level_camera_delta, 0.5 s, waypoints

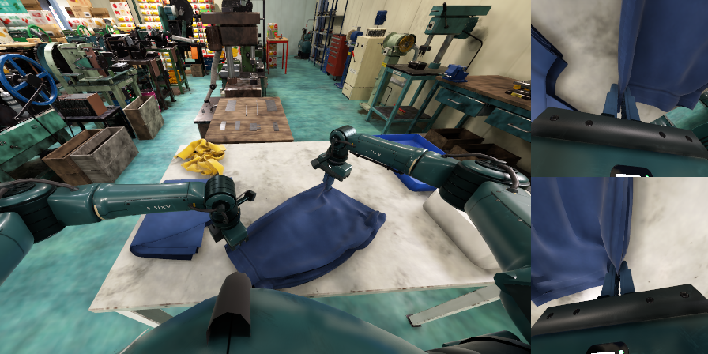R 235 480 483, 0 100 0, -61 0 79, 5. L -92 480 248, 0 100 0, 61 0 -79, 8. Base. Head -8 42. Camera 510, 0 67 74, 100 0 0

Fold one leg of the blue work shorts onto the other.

R444501525500473500495 L509499457500473500492 B500500500 E500499
